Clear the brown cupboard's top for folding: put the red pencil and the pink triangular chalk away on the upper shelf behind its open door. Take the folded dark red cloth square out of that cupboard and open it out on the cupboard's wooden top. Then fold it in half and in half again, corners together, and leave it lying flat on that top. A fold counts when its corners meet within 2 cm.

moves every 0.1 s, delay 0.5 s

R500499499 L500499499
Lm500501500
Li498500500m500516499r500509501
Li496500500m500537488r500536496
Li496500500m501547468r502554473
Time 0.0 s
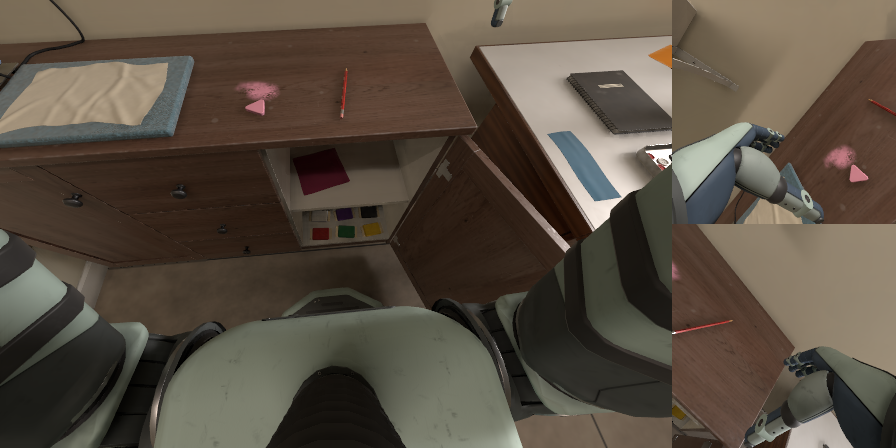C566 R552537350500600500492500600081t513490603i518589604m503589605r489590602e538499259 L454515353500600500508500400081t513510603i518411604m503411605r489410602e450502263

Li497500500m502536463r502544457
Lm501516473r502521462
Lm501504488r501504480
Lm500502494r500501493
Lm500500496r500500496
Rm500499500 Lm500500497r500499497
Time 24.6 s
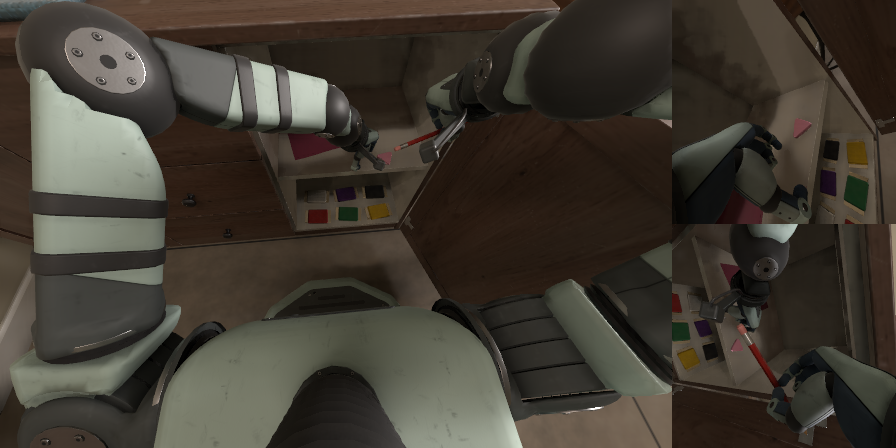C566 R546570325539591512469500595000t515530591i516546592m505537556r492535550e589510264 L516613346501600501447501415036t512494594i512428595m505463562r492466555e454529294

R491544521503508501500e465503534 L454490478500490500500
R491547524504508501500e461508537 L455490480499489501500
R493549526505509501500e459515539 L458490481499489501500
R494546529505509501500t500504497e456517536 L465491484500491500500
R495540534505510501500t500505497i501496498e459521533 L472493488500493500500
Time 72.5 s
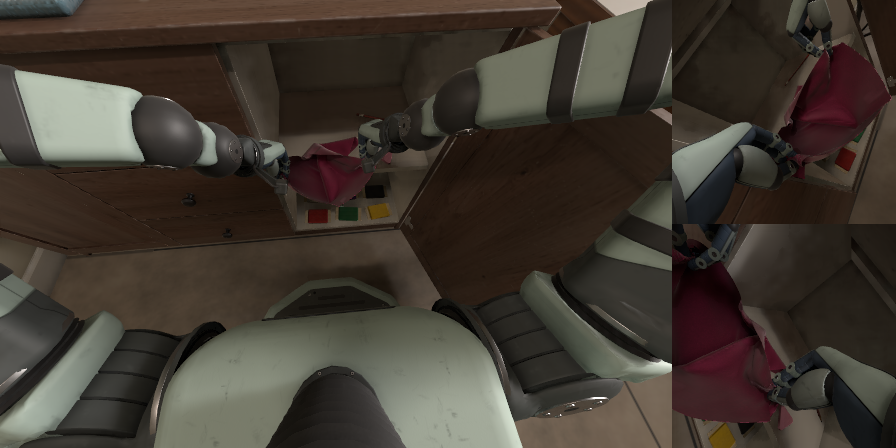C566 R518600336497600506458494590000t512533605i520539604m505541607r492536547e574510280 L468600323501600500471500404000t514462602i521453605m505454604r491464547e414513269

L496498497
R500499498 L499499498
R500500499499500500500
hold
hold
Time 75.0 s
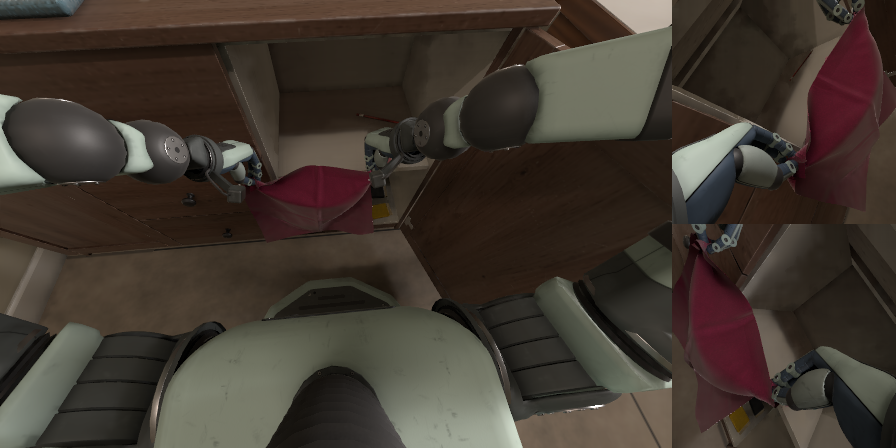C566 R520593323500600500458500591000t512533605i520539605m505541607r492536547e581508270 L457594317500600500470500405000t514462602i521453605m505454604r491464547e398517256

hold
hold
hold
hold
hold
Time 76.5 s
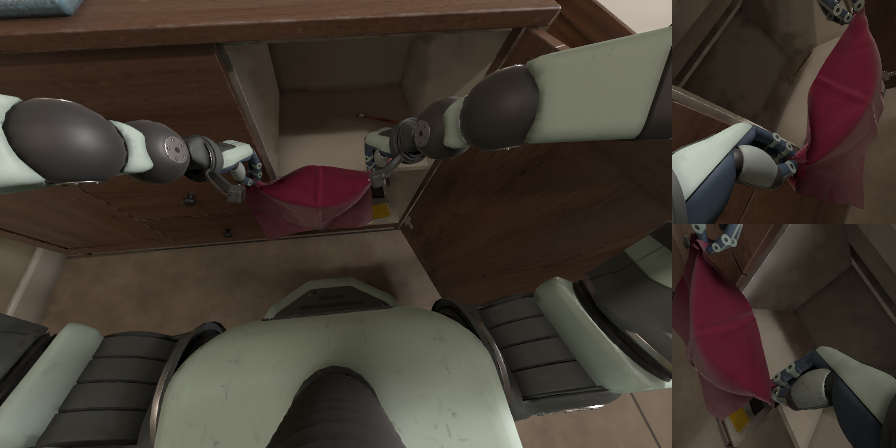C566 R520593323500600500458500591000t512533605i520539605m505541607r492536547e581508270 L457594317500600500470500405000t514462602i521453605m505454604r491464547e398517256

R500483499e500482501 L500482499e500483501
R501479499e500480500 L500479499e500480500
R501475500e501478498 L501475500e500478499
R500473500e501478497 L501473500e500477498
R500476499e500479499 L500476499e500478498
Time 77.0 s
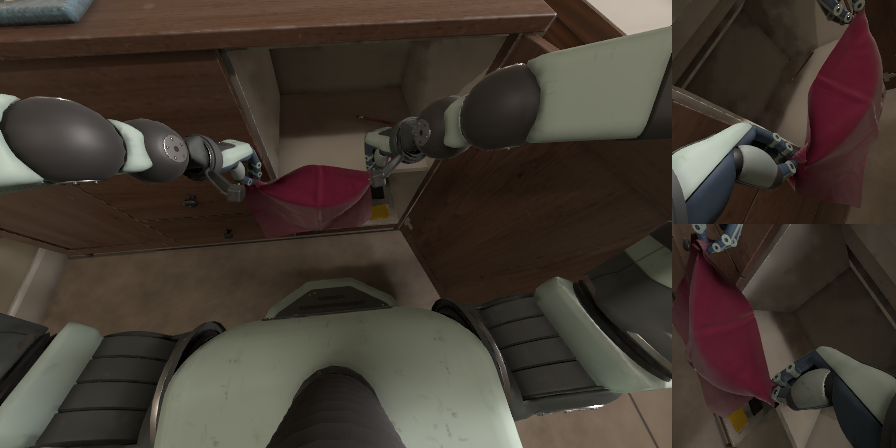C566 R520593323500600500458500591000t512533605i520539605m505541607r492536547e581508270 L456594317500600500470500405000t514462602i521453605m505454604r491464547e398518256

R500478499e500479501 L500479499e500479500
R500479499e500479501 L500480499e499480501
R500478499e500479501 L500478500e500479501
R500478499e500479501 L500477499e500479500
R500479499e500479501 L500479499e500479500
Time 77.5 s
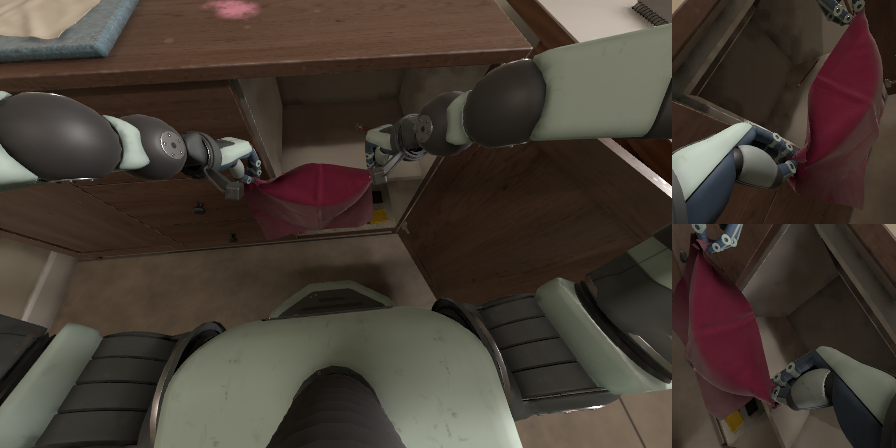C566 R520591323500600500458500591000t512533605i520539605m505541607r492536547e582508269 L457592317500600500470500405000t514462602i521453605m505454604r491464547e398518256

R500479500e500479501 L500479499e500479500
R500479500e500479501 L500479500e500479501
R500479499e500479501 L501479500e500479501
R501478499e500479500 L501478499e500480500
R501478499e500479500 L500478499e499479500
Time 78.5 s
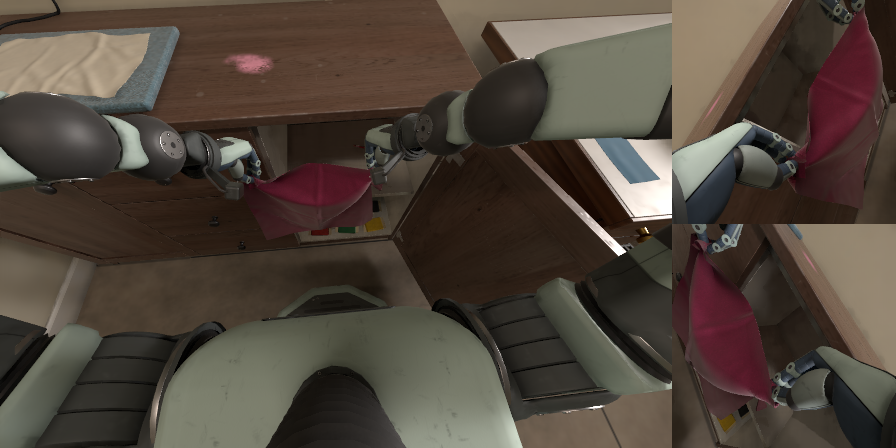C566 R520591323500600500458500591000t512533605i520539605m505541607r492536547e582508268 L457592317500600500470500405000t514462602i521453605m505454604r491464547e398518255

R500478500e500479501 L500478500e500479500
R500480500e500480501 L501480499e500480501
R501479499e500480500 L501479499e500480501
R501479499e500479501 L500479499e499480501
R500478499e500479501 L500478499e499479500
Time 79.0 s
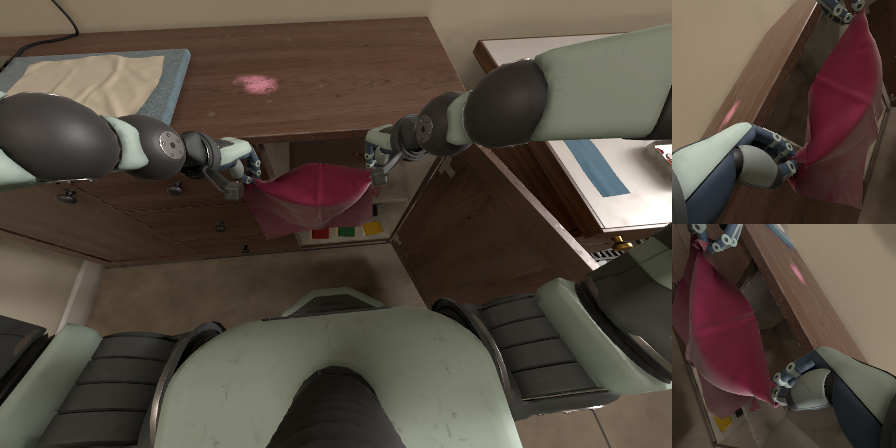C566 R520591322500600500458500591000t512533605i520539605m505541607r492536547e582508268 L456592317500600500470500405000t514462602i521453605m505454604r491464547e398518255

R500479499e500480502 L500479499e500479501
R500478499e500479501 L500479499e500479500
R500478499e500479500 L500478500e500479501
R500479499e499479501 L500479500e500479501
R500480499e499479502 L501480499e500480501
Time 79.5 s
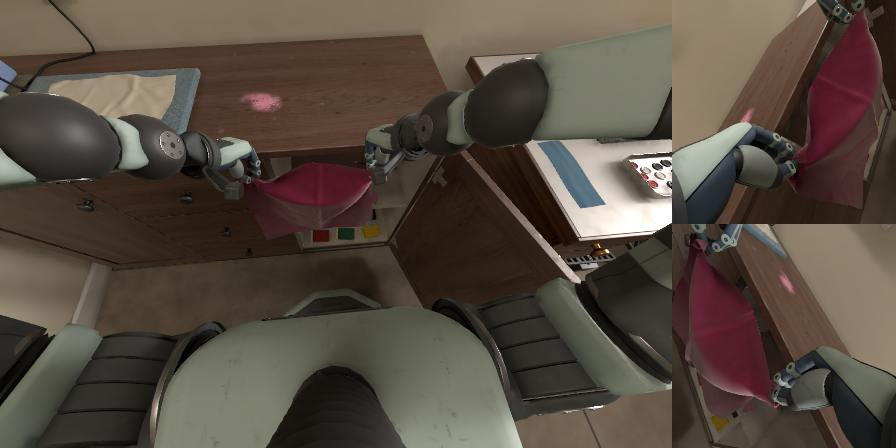C566 R520591323500600500458500591000t512533605i520539605m505541607r492536547e582509268 L456592317500600500470500405000t514462602i521453605m505454604r491464547e398518255

R501482499e499480503 L501482499e500480502
R501485499e499481505 L500485499e500481504
R500490499e499486504 L500489499e499487503
R500494500e499493502 L500494499e499494501
Le500499500
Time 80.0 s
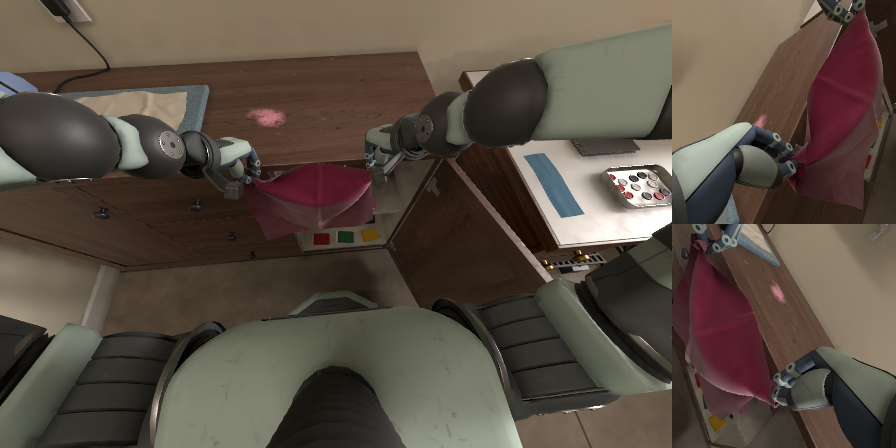C566 R520591323500600500458500591000t512533605i520539605m505541607r492536547e582508269 L456592317500600500470500405000t514462602i521453605m505454604r491464547e398518255

hold
hold
hold
hold
hold
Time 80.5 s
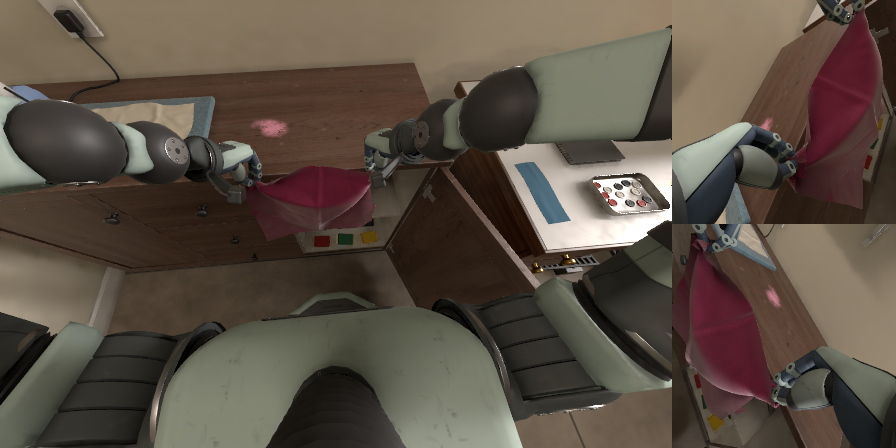C566 R520593323500600500458500591000t512533605i520539605m505541607r492536547e581508270 L456594317500600500470500405000t514462602i521453605m505454604r491464547e398518257

hold
hold
hold
hold
hold
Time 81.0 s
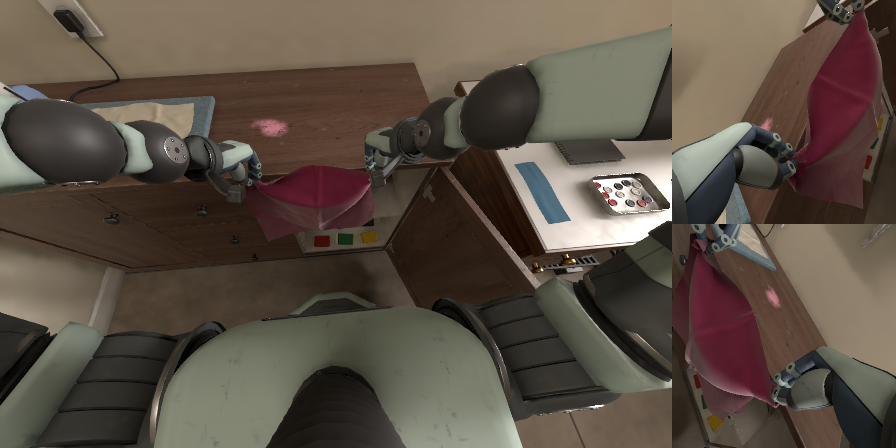C566 R520593323500600500458500591000t512533605i520539605m505541607r492536547e581508270 L456594317500600500470500405000t514462602i521453605m505454604r491464547e398517256

hold
hold
hold
hold
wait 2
R500499502501500500500 L500499503
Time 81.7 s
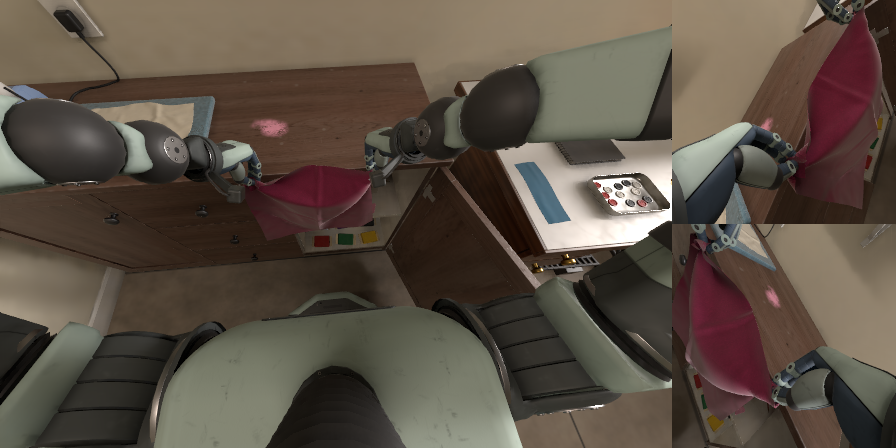C566 R520593323500600500458500591000t512533605i520539605m505541607r492536547e581508269 L456594317500600500470500405000t514462602i521453605m505454604r491464547e398517256

R500499507502499500500e504506509 L499499507502501500500
R500499515504498500500e508511515 L499499514503502500500
R500500521505498501500e506512516 L498499520504502500500
R499500528506497501500e501510516 L496499527506502500500
R498501533507497501500e499510517 L495499531507503501500
R498502536508497500500e497511519 L495499535507503501500
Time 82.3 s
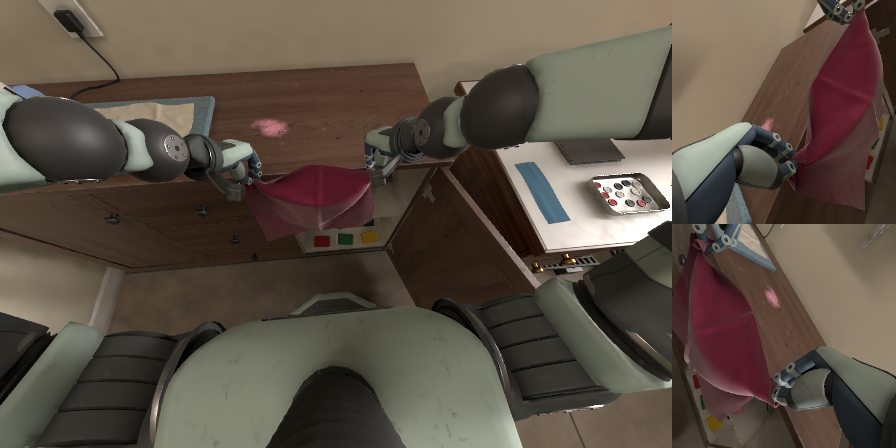C566 R520593324500600501458499591000t512533605i520539605m505541607r492536547e581508270 L456594318500600500470500405000t514462602i521453605m505454604r491464547e398518257

R497502536508496500500 L497500537507503501500
R497503536507496500500 L496501539507504501500
R497504536507496500500 L496501539508504501500
R497503537507495500500 L495503540508504501500
R497502538507495500500e491511517 L495504540507504502500
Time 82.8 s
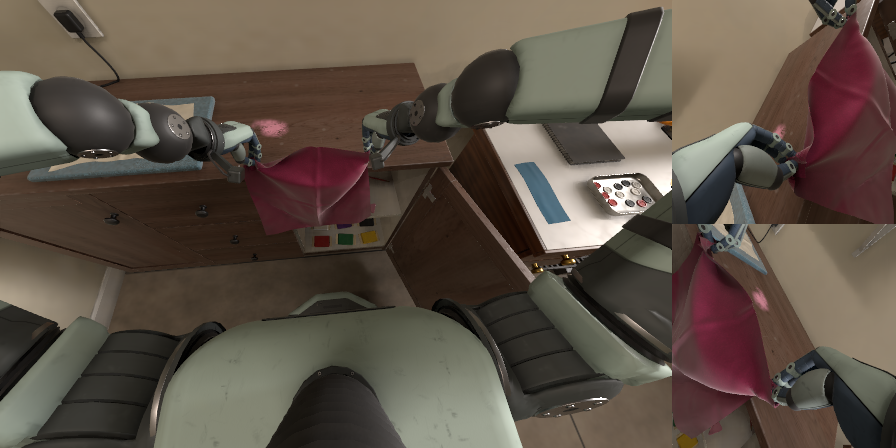C566 R519593338499599511454490588000t512533605i520539605m505541607r492536547e583513277 L455594332499600510465509407000t514462602i521453605m505454604r491464547e398520261

R498502538507496500500 L496505540507504502500
R498502538508496499500 L497504539507504502500
R498502537508495499500 L497504538507504501500
R498503536507495499500 L498505537507504501500
R497505535507495500500 L498506535507504502500
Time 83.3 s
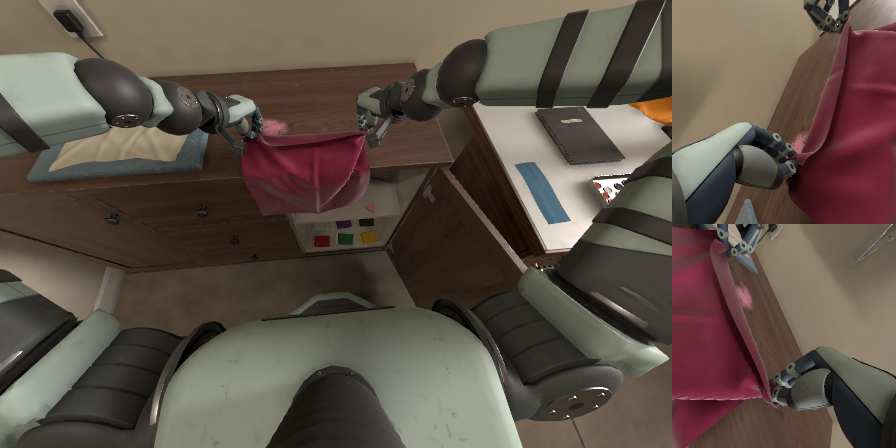C566 R518595358498597523447480582000t512533605i520539604m505541607r492536547e581519287 L453595353499598522459520411000t514462602i521453605m505454604r491464547e399525270

R495506535507495499500 L498505533507504503500
R496506534507496499500 L497505532506504502500
R496505533507496499500 L496505532506504502500
R497505534507495499500 L497506533506504502500
R497504535506495499500 L498506533507504502500
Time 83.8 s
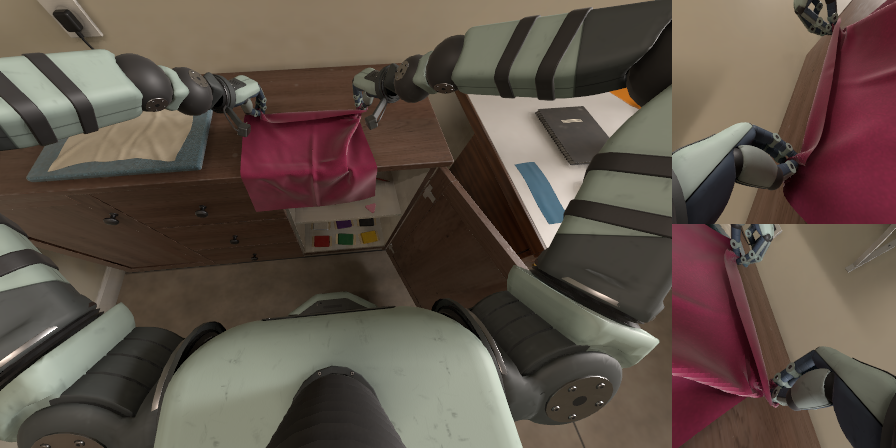C566 R517597378498594534440471574000t512533605i520539604m505541607r492536547e576525295 L451598374498594533452528417000t514462602i521453605m505454604r491464547e404531281

R496504533506497499500 L498505532506503502500
R495504530505498499500 L498504529505502502500
R495504527505499500500 L498503527504501501500
R497505525504499500500 L497503525504501500500
R497504521503500500500 L498502521504500500500
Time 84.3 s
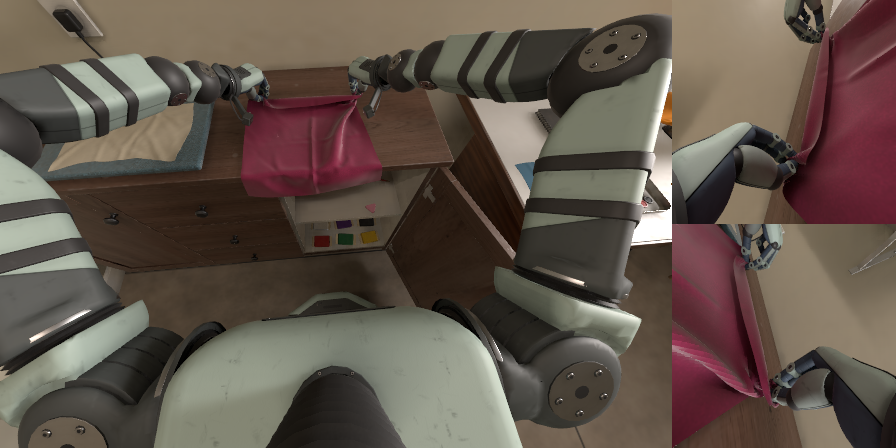C566 R515600397496589545433465565000t512533605i520539604m505541607r492536547e569535304 L450601392497590543444535424000t514462602i521453605m505454604r491464547e411539290

R497502517503500500500 L498501517
R499500511 L499500512502500500500
R500500506 L500500507
R500500502501500501500 L500500502
hold
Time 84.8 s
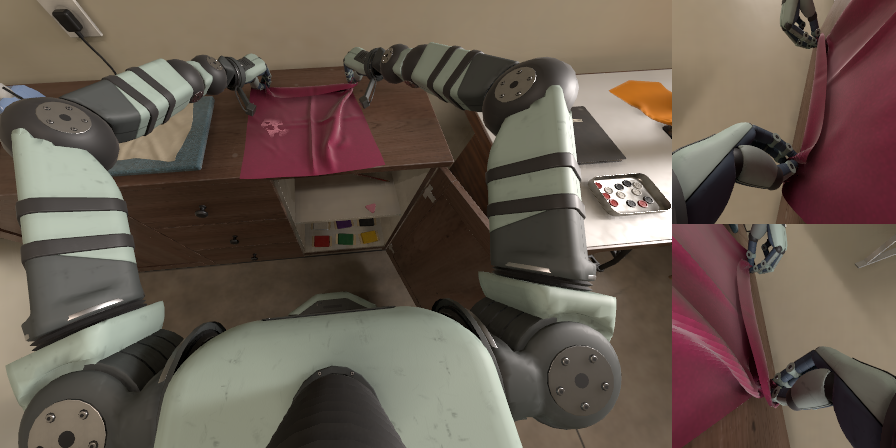C566 R513603413496586551430461560000t512533605i520539604m505541606r492536547e560547311 L449603407497586550441539429000t514462602i521453605m505454604r491464547e419550299

hold
hold
hold
hold
R502500498501501500500 L499501499501499500500
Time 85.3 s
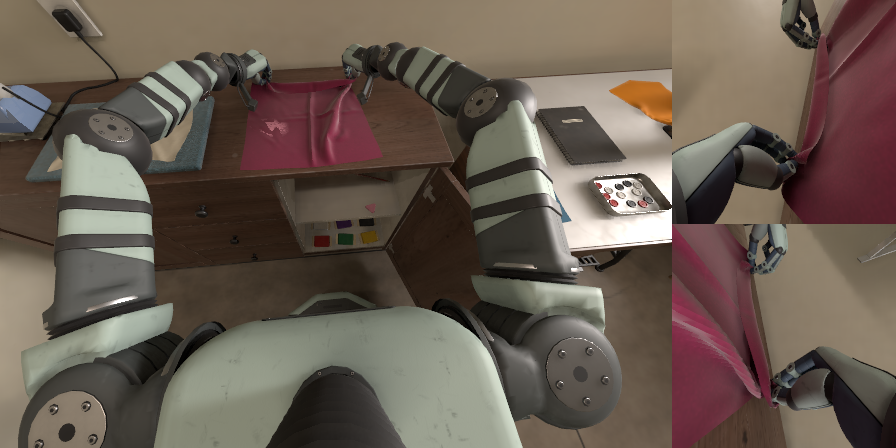C566 R512604418495585553431459559000t512533605i520539604m505541606r492536547e555555313 L449604413497585552441541430000t514462602i521453605m505454604r491464547e424556302

R504501499502501500500 L499502500503499500500
R506502501503502501500t502517493i498496498m499493495r500500502 L498503501504499500500t500493498i498506498m500504499r500501502
R506503502503502502500t501510497i499500500m500497497r500499504 L497503502504498500500t499502501i499501499m500499500r500501504
R506502503503502502500t501500499i500506501m501504499r500499504 L497502503504498499500t498511502i499495500m500494501r500503506
R506500504504502501500t501502499i500504500m501502499r500498506 L497500503504498499500t498509502i500498500m500497501r500502506
R505500503503502501500t501498499i500506500m500505499r500499505 L497500503503498499500t499511502i500495501m500495501r500501505
R505500503502501501500t500500499i500504500m500502500 L497499502503499500500t500504501i500498501m500498501
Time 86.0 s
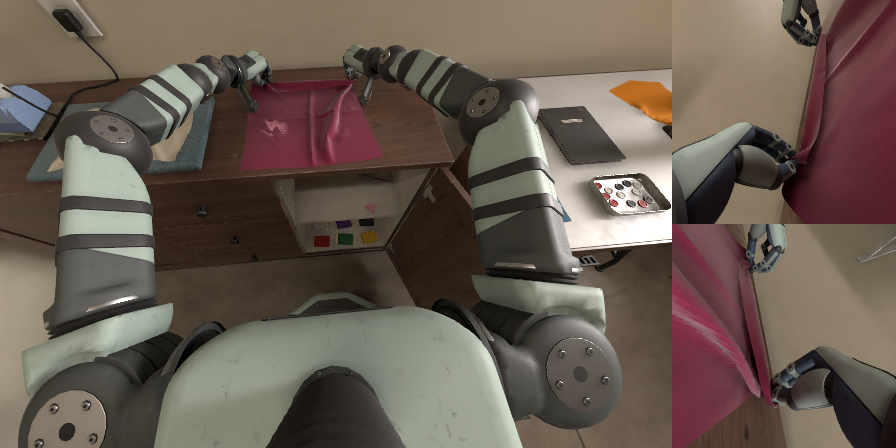C566 R513604418496583555431458559000t512533605i520539605m505541606r492536547e556555313 L448604413496584554442542430000t514462602i521453605m505454604r491464547e424556302

R504500503502501501500t500496500i500506500m500505500 L497499502503499500500t500505500i500495500m500495500
R504500504503501501500t500493500i500506500m500506500 L496499503503498499500t500506500i500494500m500494500
R505499505503502502500t500490500i500508500m500509500 L496500504503498499500
R507499507503502502500t500490500i500508500m500509500 L495500505503498499500
R508499508503502502500 L494499506503498498500
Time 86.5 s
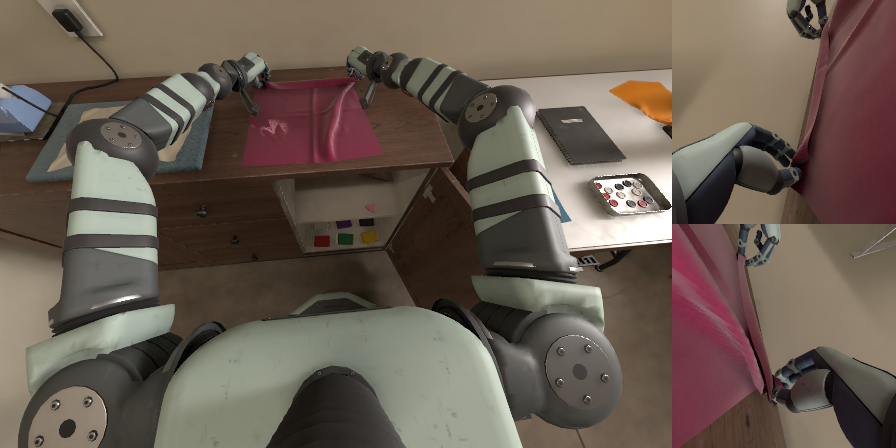C566 R516605421496580559435453559000t513533604i520546605m505546605r492534554e557557313 L446606416495581559445547431012t512473605i520449605m505449605r492467555e424560302

R509500507503502502500t500499500i500501500m500501500 L493499507503498498500
R508498506503502502500t500497500i500502500m500502500 L493498507503498498500t500502500i500498500m500498500
R507496506502502502500t500498500 L494497505503498499500t500501500i500499500m500499500
R506491503501502502500t500495500i500505500m500505500 L495491502502498499500t500504500i500496500m500496500
R506485500500502502500t500498500i500502500m500502500 L496485499501498498500t500501500i500500499m500499500
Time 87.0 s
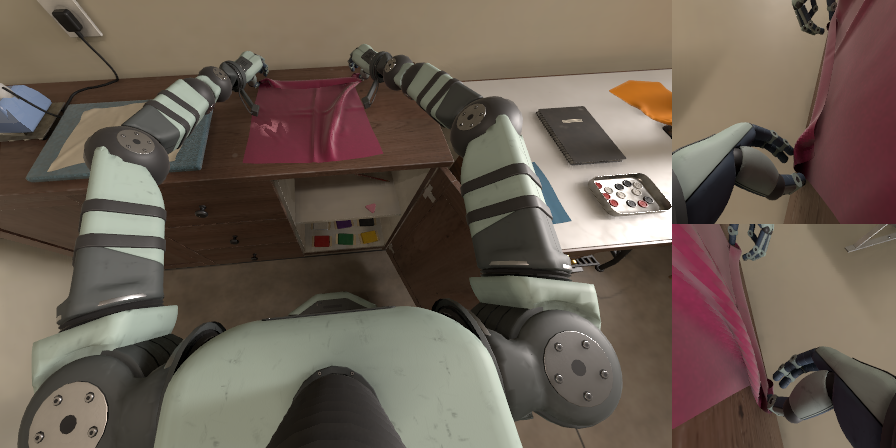C566 R519605425495577563438448559021t513523604i520556605m505556605r492534555e556562314 L444606419495578563448552432024t512479605i520442606m505442605r492466555e425563303

R506478497499502502500t500496500i500504500m500504500 L498478495499498498500t500503500i500497500m500497500
R504476495499502501500 L498476493498498498500t500503500i500497500m500498500
R503480494499502501500m500502500 L498480494
R502487494 L499488495
R502495496 L499495497m500499500
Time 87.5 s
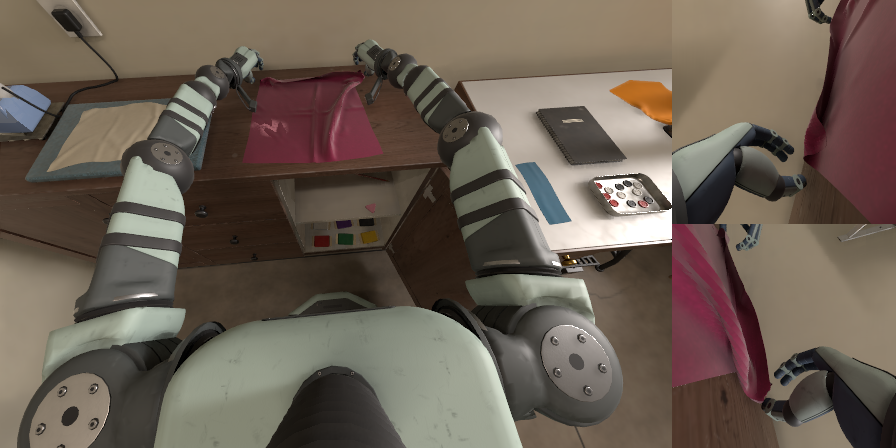C566 R522603428495575566442444559029t513519604i520560605m505560605r492534555e554568314 L441604423495575566452556432029t512481605i520440606m505440605r492466555e430571304

L500498497500499500500
L501499497
L500498497500500500500
hold
hold
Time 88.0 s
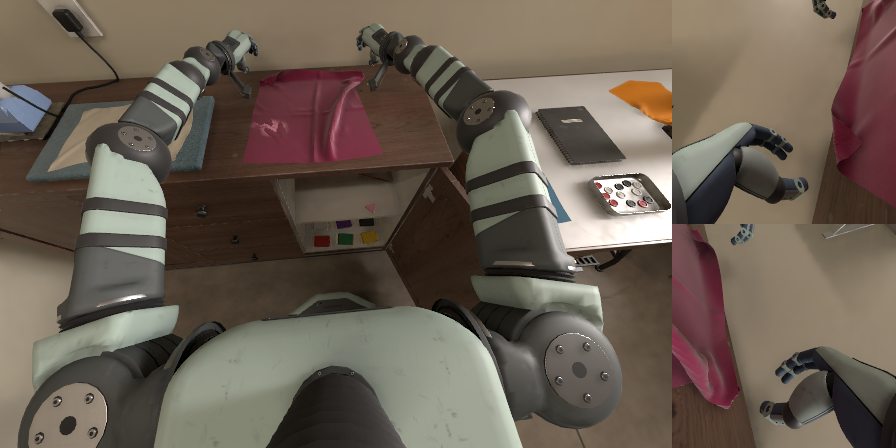C566 R524594428495576565445444562035t513516604i520563605m505563605r492534555e557559314 L440595422495576564455556430035t512484605i520437605m505437605r492466555e427562304

hold
hold
L501499497
R501499496 L501499496
hold
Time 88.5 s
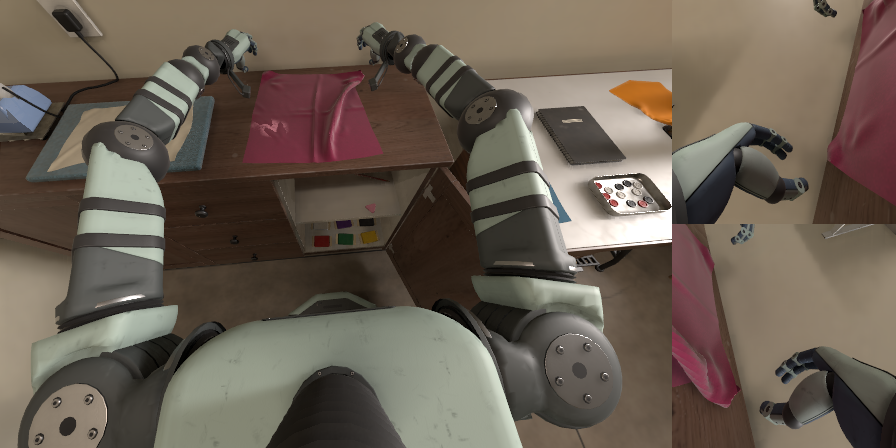C566 R524594428495576565445444562035t513516604i520563605m505563605r492534555e558559314 L439595422495577564455556430035t512485605i520437605m506437605r492466555e426561303

R501498497
L501499497
hold
R499499496498501500500 L501499495499499499500t501500500
R498500492496502501500 L503500491497498499500
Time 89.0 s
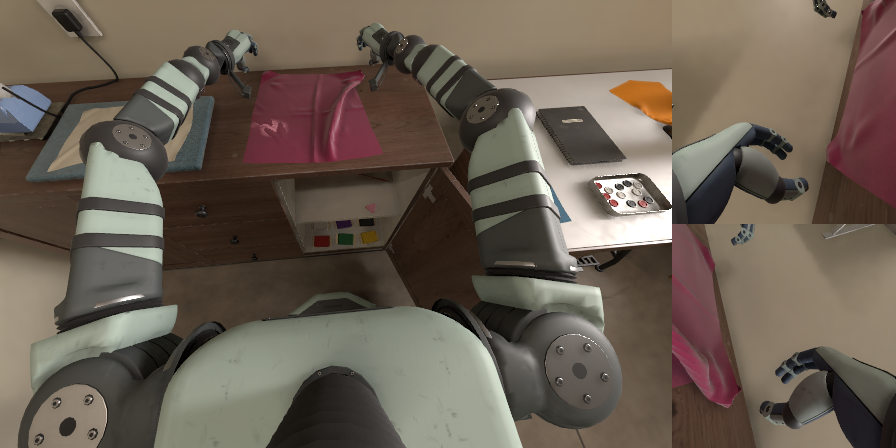C566 R524595427495576564444444562035t513516604i520563605m505563605r492534555e558558313 L440595422495577564455556430035t512485605i520437605m506437605r492466555e426561303

R496499486493504501500m500499500 L507501485494496498500t500499500i500501500m500501500e492487495
R494500479490507502500e506481495 L510501478490493496500
R493499473487509502500t500502500e505477494 L513501473487491495500t500499500
R493501469485509503500t500506500i500497500m500498500r500500499 L514502471485491494500
R493502469484510503500t500501500i499500500m500499500r500500501 L515504471485490494500
R493504470484510503500i500499500 L514505471485490494500
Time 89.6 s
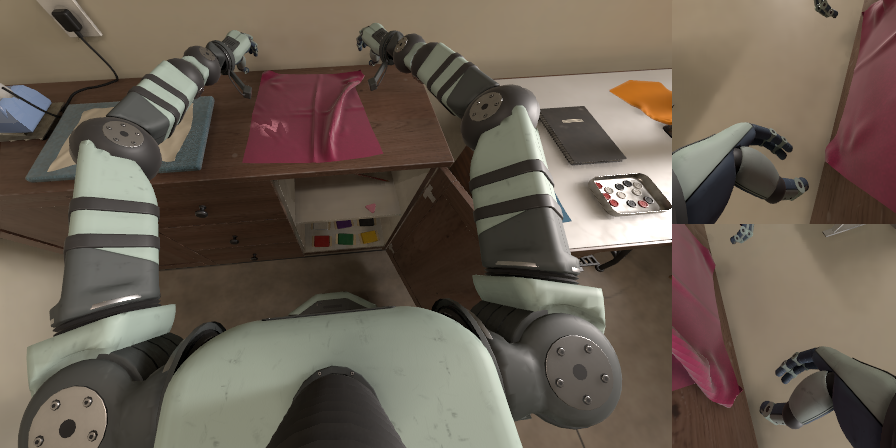C566 R524595426496578562446446564035t513516604i520563605m505563605r492534555e558556313 L440595420495578562456555428035t513485605i520437605m506437605r492466555e425559302

R492503470484510503500r500500501 L515504471485490494500t500499500i500501500m500501500
R493502469483510503500 L513504471484490494500
R492503470483509502500 L513505471484490495500
R493507473484508501500 L513507472485491495500
R494512475485506501500 L513510475486493496500
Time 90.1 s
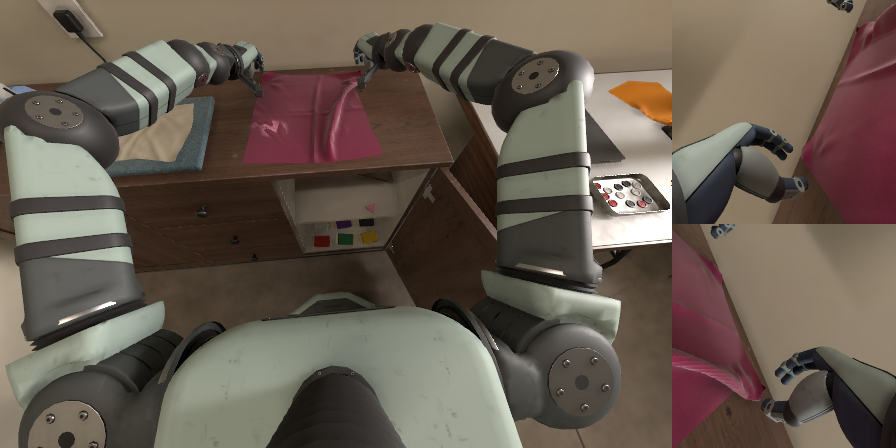C566 R520596413499590543459460582029t513519604i520561605m505561605r492534555e561544310 L446598407494590543473540412033t513484605i520438605m505438605r492466555e421547299

R496516478487504500500 L512512479487494497500
R497517483490502499500 L509512485490496499500
R499516489494501499500 L506513491493498500500
R499513494497501500500 L502512494496499500500
R499509497 L500508497
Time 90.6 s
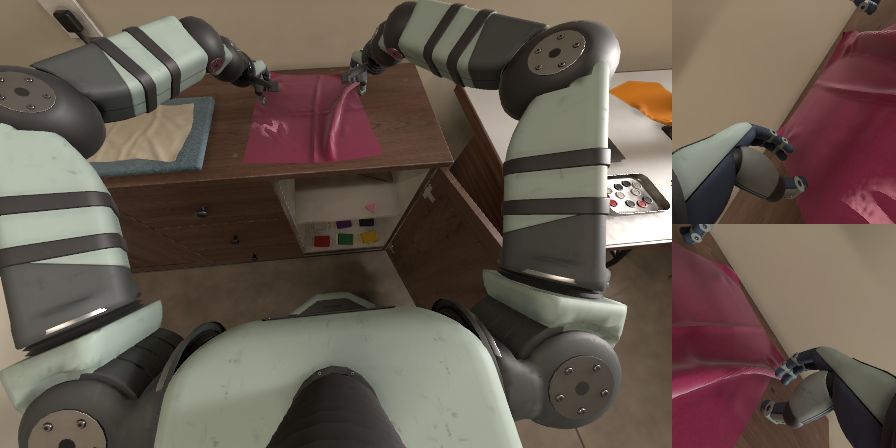C566 R516599397500599516475485596032t512517604i520562605m505561605r492534556e557537307 L453601392499599516492516402032t513483605i520439605m505439605r492466555e424540297

R499504498
hold
R500500499
Rm500501500 Lm500499500
hold
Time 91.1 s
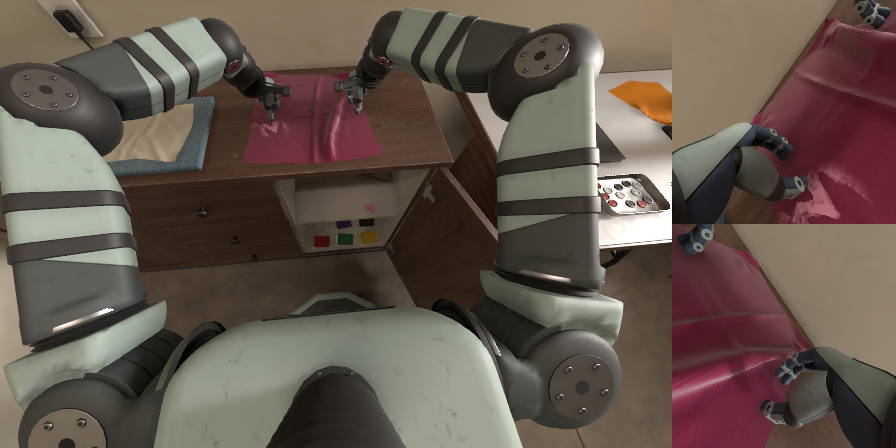C566 R515607389500600500480500598032t512517604i520562605m505561605r492534556e555538308 L457608384500600500499500400032t513483605i520439605m505439605r492466555e428541299

hold
L499500499
R500501500 L499501500
hold
Rm500501501 Li500499500
hold
Rt500500501i500501501
hold
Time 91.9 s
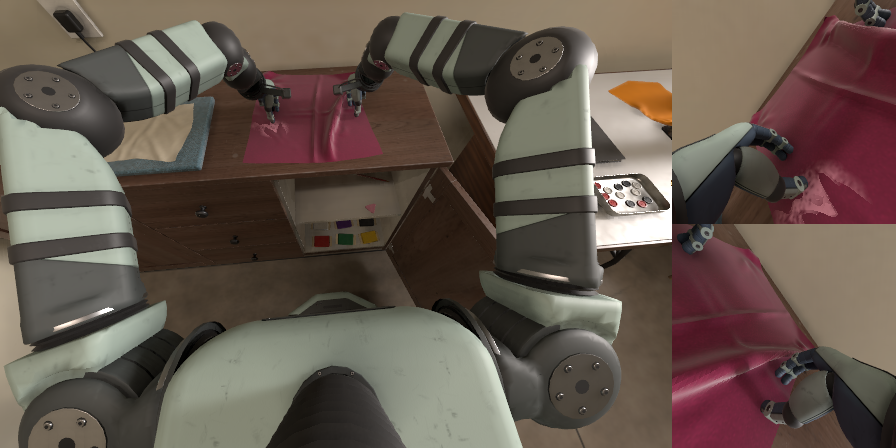C566 R514608389500600500480500598032t512517604i520561605m505562605r492534556e555539308 L457609384500600500499500400032t513483605i520439605m505438605r492466555e428541299

hold
R501501499i500501500 Lm499500500
R503501499 L498501499500499500500t500500499
R505501498500502500500t500500499 L496501498500498500500
R508501497500504499500 L494501496500497500500
R510501496500504499500 L493501495500497500500
R511501495500505500500 L493501494500497500500t500500501i499500500m500499500
R512501496499505500500 L493501494500497500500
R512501496499505500500 L493500494500497500500
R512501496500505500500 L492501495499496501500m501500500
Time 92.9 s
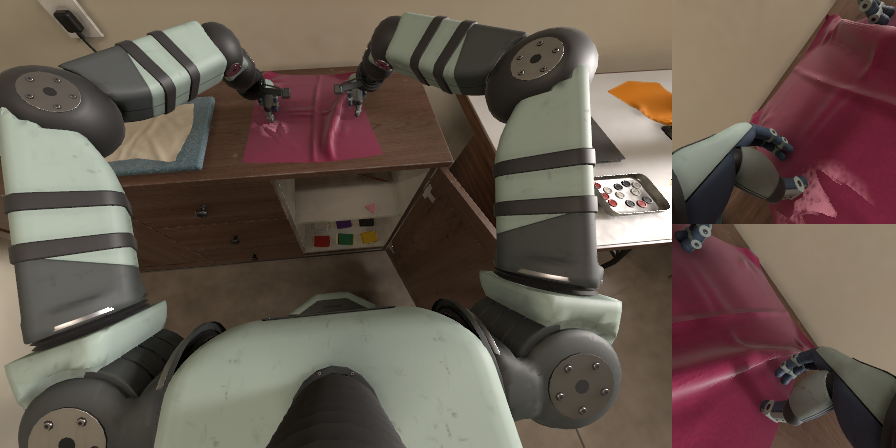C566 R515608390500600500481500598032t513517605i520562606m505562606r492534556e555539308 L456609384501600500500500400032t513483604i520438605m505438605r492466555e428541299

R509501496500504500500 L493501496t499501500i501500500
R507501497m499500500 L496501496500498500500
R505501498499502499500i500499499 L497501497t499502500m500501500
Li500501500
hold
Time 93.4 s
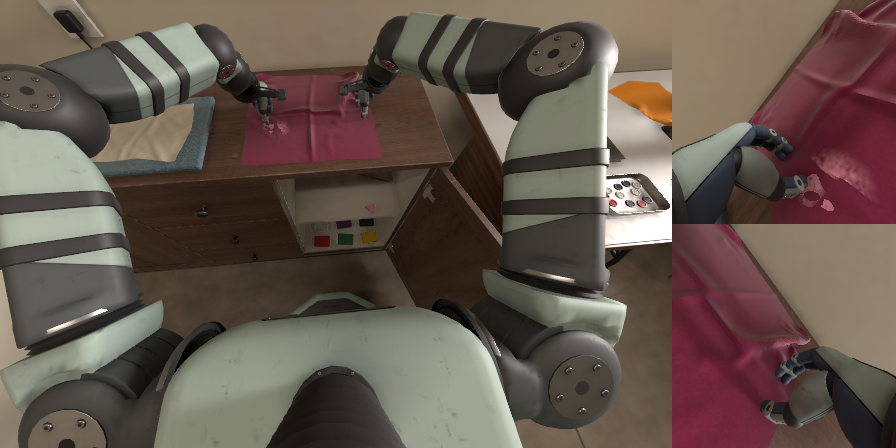C566 R520608388500600500489500599032t513517604i520562606m505562606r492534556e558538308 L453609382501600500506500400032t513482605i519438605m505438605r492466555e425540298

R501500499500500500500 Lt498502500
Ri500501501 Lt498502500
R501501498 L500501498i499500500
R501501496 L500501496t498502500
R501501493 L500501493
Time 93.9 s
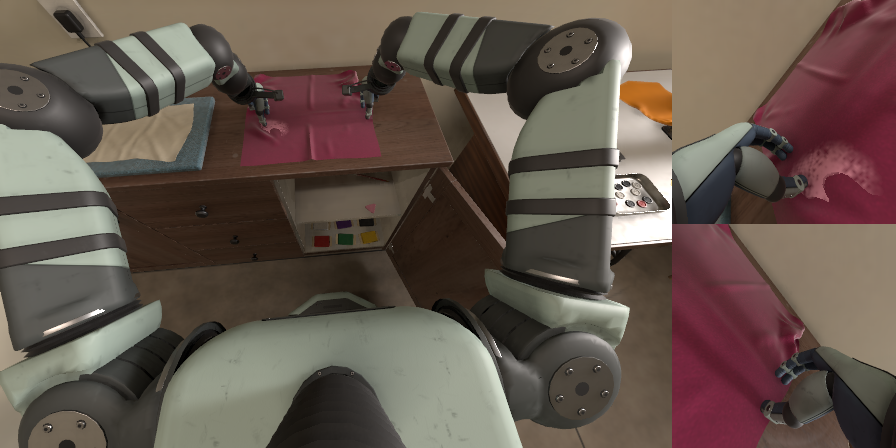C566 R523608387500600500493500600032t513517604i520561605m505562605r492534556e560537307 L451609381501600500509500400031t514482604i520438605m506438605r492466555e424540297

R501502491i500499500m501500500 L500502490
R502502489 L500502489
R502502487 L500502488t499503500
R502502488 L500502488
R502502491 L500502490
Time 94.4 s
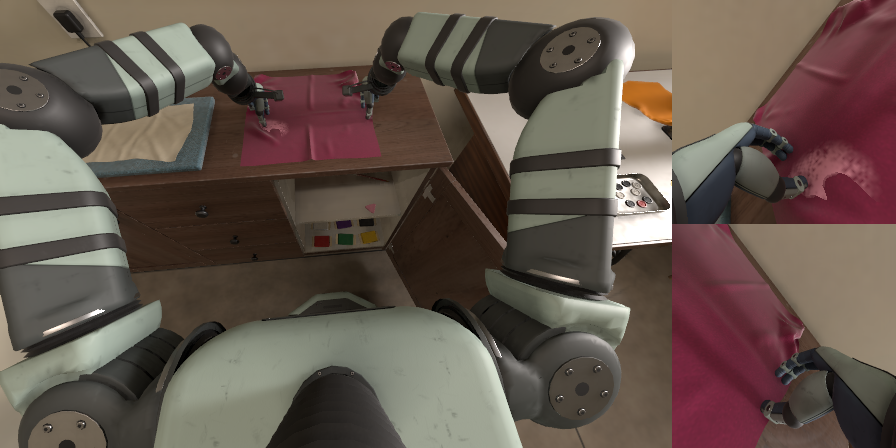C566 R523608387500600500493500600032t513517604i520562606m505562605r492534556e560537307 L451609381501600500509500400031t513483604i520438605m505439605r492466555e423540297

R501502494i499498499 L500502494m500499501
L500502497
hold
Lt499502501
Ri500501500m499499500 Li501500500
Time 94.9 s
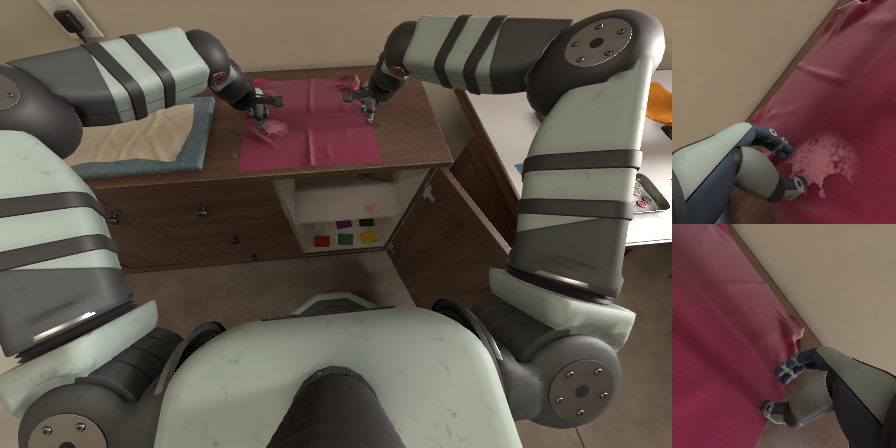C566 R523608382500600500493500600033t513517604i520563606m506562605r492534556e563534305 L451609376501600501509500400032t512483604i520438605m505439605r492466555e420538295

R500500499500500500500t500500501i500501501
R500497500501499500500 Lt500501500
R498493503504497501500t500502500i500498500m500498500
R493487508508495501500t500504500
R489485514511494500500t501511498i500495499m500495499r500500498 Lm499500500
R484487523513493500500t500501500i501500500m500500501r500500499 Lt501500500
R481491530515492500500t500501500i500497500m500497500
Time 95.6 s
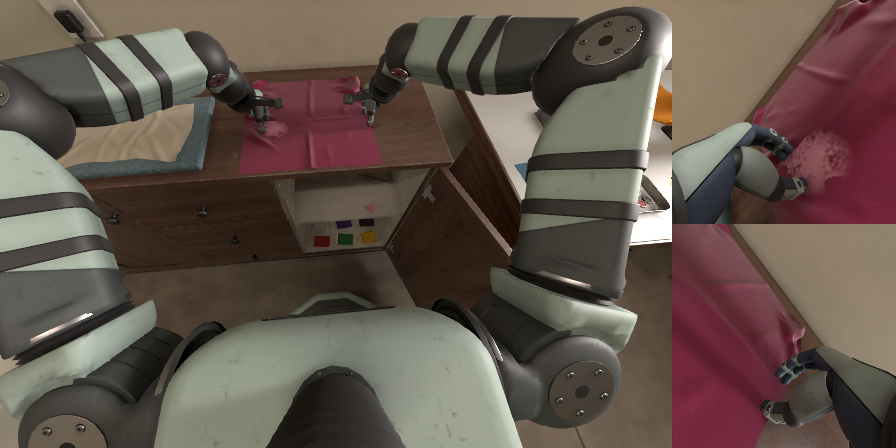C566 R523608381500600500493500600031t513517604i520561605m505561605r492534556e564534305 L451609375501600500509500400033t512484605i520439605m505438605r492466555e419538294

R480492533517491499500t499502501i500497501m500496501r500500501
R480492532517491499500t500503500m500495500 Li499500500
R480491531517491499500t500504500i500496500m500495500 Lm501500500
R482492527514493499500i500498499m500499499 Lt500499500
R486494521511495500500t501507498i500496499m500497499r500500499 Li500499500
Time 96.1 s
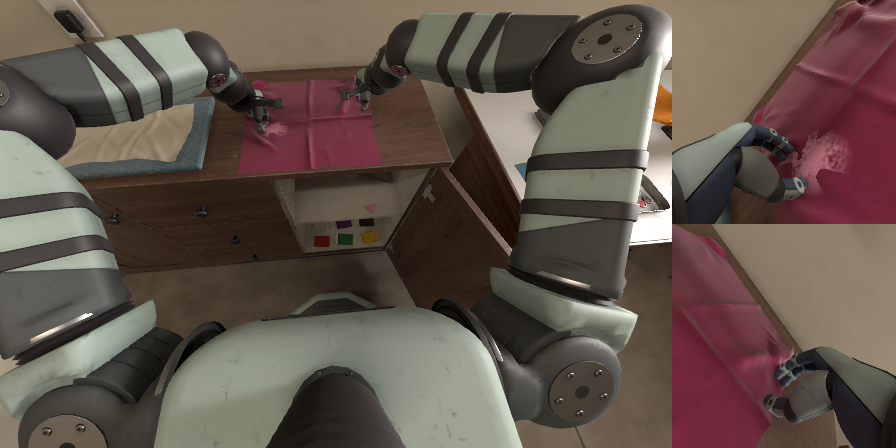C566 R518603389499598517483483597023t513523604i520558605m505558605r492534555e563534305 L451609375501600500509500400032t512484604i520439605m505438605r492466555e419538294

R492496512507497500500t500501500i500497500m500498500r499500500
R497499504t500502499i500499500m500499500r500500499
Rt500507498i499497499m500497499r500500498 Lt501499500
Rt499499500i500499500m500499500r501500500
Rt500502500i500498500m500498500
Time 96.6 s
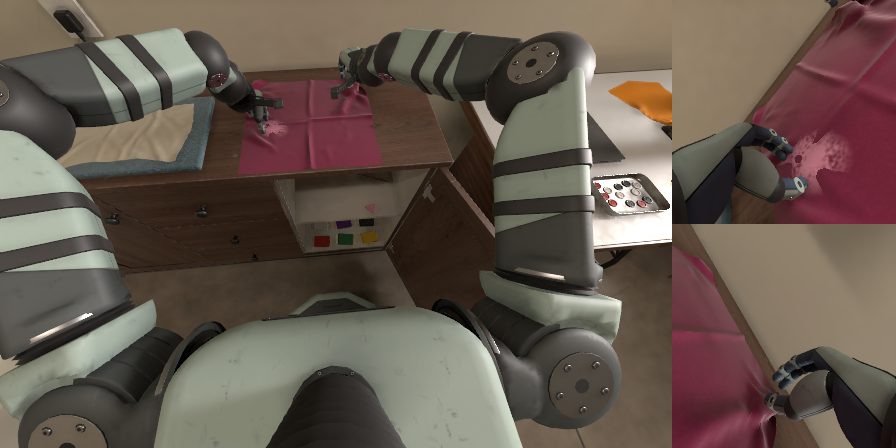C566 R508598406497590543469458585014t513526604i520553605m505553605r492534556e556540309 L451609375501600500509500400032t512484604i520439605m505439605r492466555e419537294

R502499500500499500500t500495502i501503501m500502501r500500501
R505499501500497499500i500501500
R510498501500493497500t500496501i500502501m500503501
R515498501500489494500i500501500
R519498502499486493500t500498500i500502500m500502500 Lm499499501
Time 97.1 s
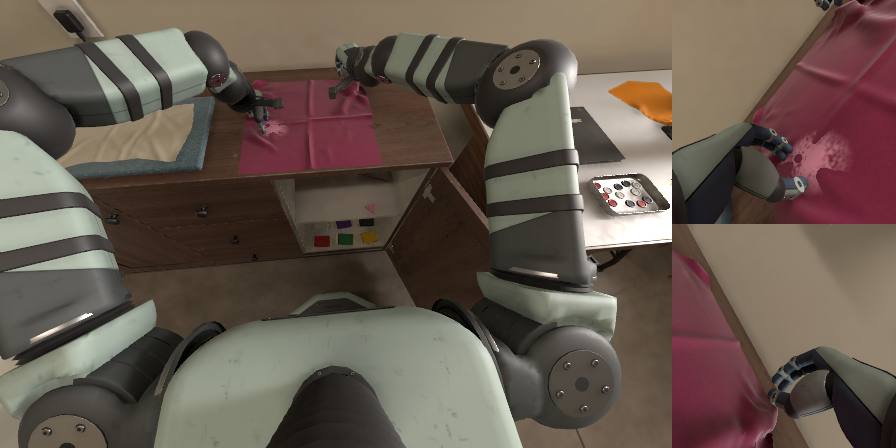C566 R507598409497588547467455583006t513531603i519550605m505550604r492534554e554542310 L451609375501600500509500400032t513483604i520438605m506438605r492466555e419537294

R521499502499484492500
R523498502499483492500t500498500i500502500m500502500
R523497502500483492500m500501500 Lt500499500
R524497503500483492500t500498500i500502500m500502500
R523498502499483492500m500501500
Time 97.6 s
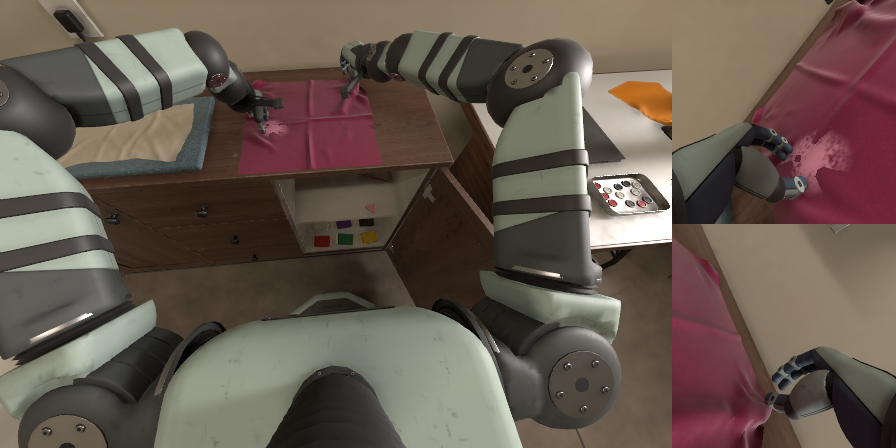C566 R511598409496589546455457578013t513527605i520552605m505552606r492534555e558542310 L451609375501600500509500400032t513483604i520438605m506438605r492466555e419537294

R523499502499483492500t500498500m500501500
R522498502500484492500t500499500 Lm501499500
R518498502500487493500
R513498501500490495500
R507499500500494497500 Lm500499501
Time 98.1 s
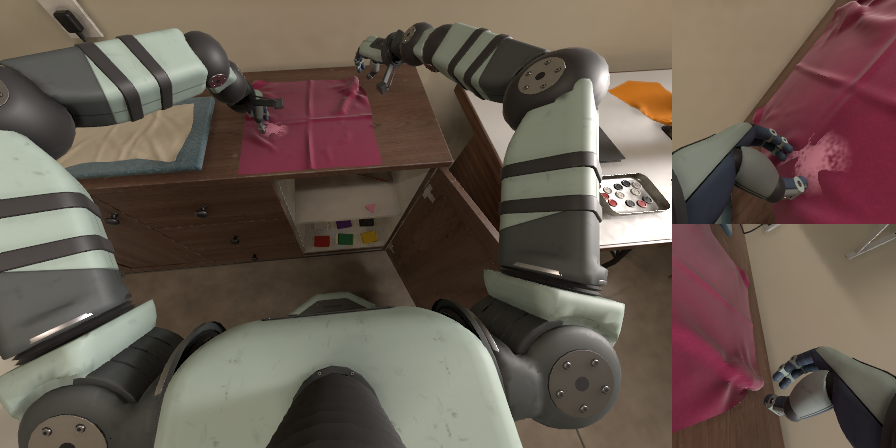C566 R523597411496590544428467561018t513524604i520555605m505555605r492534555e564544309 L451609375501600500509500400032t512483604i520438605m505438605r492466555e419537294

Li500501500
hold
hold
hold
hold
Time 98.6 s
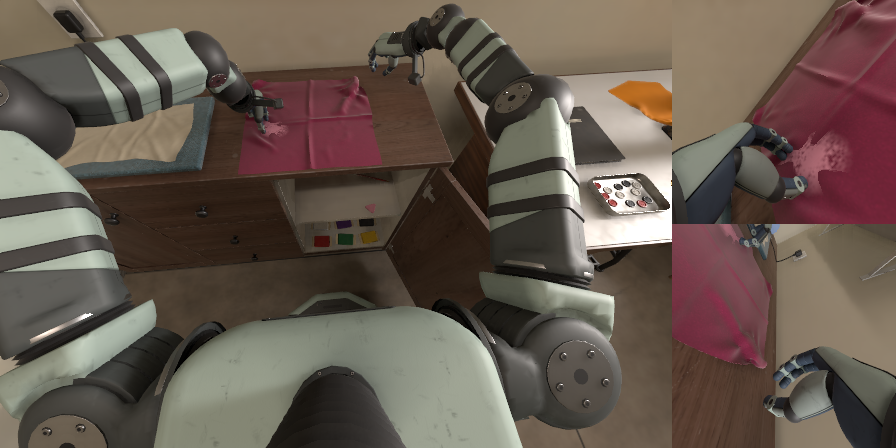C566 R533596412496591542412477542019t513523604i520555605m505555605r492534555e564553312 L451609375501600500509500400032t513483604i520438605m506438605r492466555e419537294

hold
R499499498
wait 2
R500499498
Rt500499500i500501500m500501500
R497500501501502502500t500498500i500502500m500502500
R494502504503506504500i500501500
R491503507506510507500t500497500i500503500m500503500
R490502510508513509500t500499500i500501500m500501500
R489502512508514510500t500496500i500504500m500504500
R487503513508514510500t500499500i500501500m500501500
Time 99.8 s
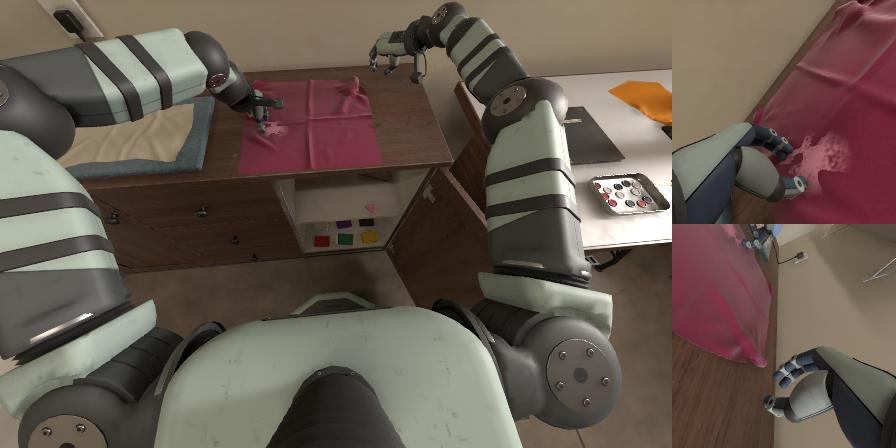C566 R533596412496591542412477541020t513523604i520556605m505556605r492534555e564554312 L451609375501600500509500400032t513483604i520439605m505438605r492466555e419537294

R486503513509514510500t500496500i500504500m500504500 Lm500498500
R486503513509514510500t500499500i500501500m500501500
R486504511508513509500t500497500i500503500m500503500
R486505509507511507500
R487506504504506504500e490516503 Lt501500501i500499500m500499501
